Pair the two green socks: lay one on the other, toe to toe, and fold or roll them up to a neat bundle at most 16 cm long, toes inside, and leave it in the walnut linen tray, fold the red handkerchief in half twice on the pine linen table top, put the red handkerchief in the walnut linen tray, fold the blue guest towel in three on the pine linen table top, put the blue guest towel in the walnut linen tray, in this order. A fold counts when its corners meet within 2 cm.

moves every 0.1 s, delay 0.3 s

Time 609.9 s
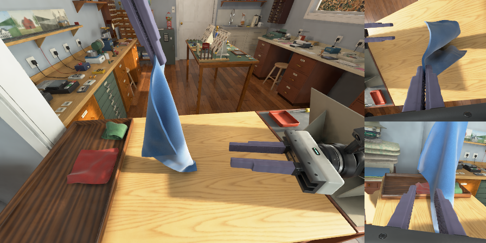C540 R530571301403515521521501598035e636540230 L486523326531595497406531514003e419494282 E497540

hold
hold
hold
hold
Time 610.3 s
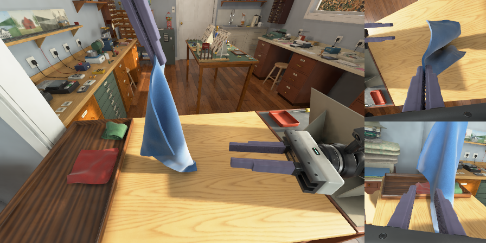C540 R530571301403515521521501598035e636540230 L486523326531595497406531514003e419494282 E497540

hold
hold
hold
hold
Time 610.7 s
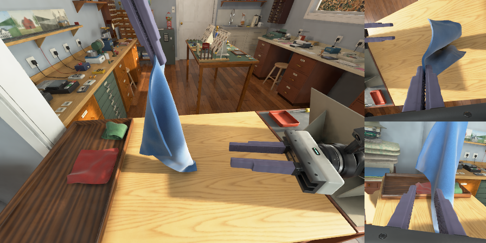C540 R530571301403515521521501598035e636540230 L486523326531595497406531514003e419494282 E497540

hold
R492498500499499500500
R483497500498499500500
R479497499497499500500
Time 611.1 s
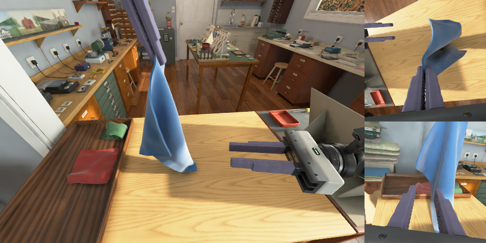C540 R530571301403515521521501598035e636540230 L486523326531595497406531514003e419494282 E497540

R480497499497499500500
R480496499497499500500
R480496500497499500500
R480497499497499500500
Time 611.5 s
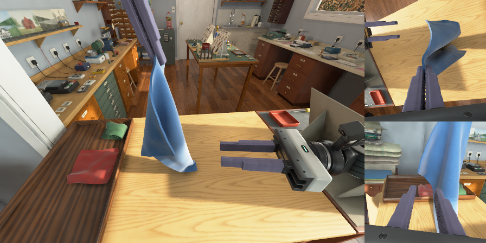C540 R523570300403515519520505598035e636541235 L486523326531595497406531514003e419494281 E497540

R480497498497499500500e497500518
R480497498497499500500
R481498499497499499500
R480499499497500499500
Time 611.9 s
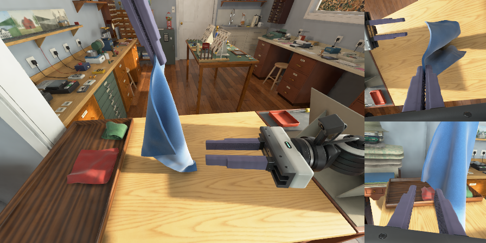C540 R514569300403516516518509598035e635543243 L486523326531595497406531514003e419494281 E497540

R479497499497500500500
R479497499497499500500
R481497499497499500500
R489497500
